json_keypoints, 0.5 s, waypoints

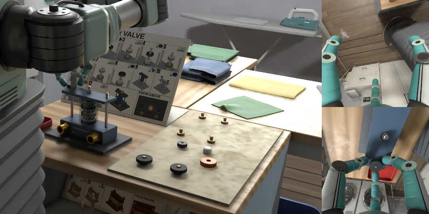R 541 -81 1019, 0 0 -100, -79 61 0, 35, tips 0 -26 146, 23 13 147, -22 13 147. L 360 276 1176, 0 0 -100, 0 -100 0, 142, tips 0 82 147, 71 -41 147, -71 -41 147. Base. Camera -762 -519 1429, 94 12 -33, 15 -99 7
{"right": {"points": [541.7, -81.3, 1139.4, 563.3, -98.2, 1019.3, 519.3, -64.6, 1019.5], "thumb": [0.0, -25.6, 146.2], "index": [22.7, 12.5, 146.8], "middle": [-22.1, 12.9, 146.7]}, "left": {"points": [360.2, 276.2, 1295.7, 360.0, 194.9, 1175.8, 359.9, 357.0, 1175.5], "thumb": [0.0, 82.0, 146.6], "index": [71.1, -41.0, 146.5], "middle": [-71.1, -41.0, 146.5]}, "base": [0.0, 0.0, 0.000]}

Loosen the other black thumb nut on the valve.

{"right": {"points": [541.0, -81.2, 1138.7, 533.8, -108.0, 1018.7, 547.4, -54.2, 1018.7], "thumb": [0.0, -25.6, 146.0], "index": [22.4, 12.5, 146.7], "middle": [-22.2, 12.9, 146.8]}, "left": {"points": [360.3, 276.2, 1295.6, 360.0, 195.0, 1175.8, 360.0, 357.1, 1175.5]}, "base": [0.1, 0.2, 0.000]}
